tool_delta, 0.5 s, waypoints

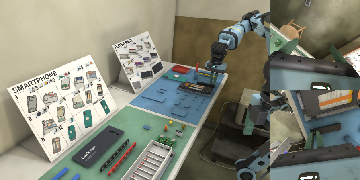R 469 561 1177, 0 100 1, -86 -1 52, 11. L 317 377 416, 0 100 0, 8 0 -100, 110. Base. Camera 1418, 0 46 89, 100 0 0

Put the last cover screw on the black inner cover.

R500500511 L499500500500500501500 B500500500
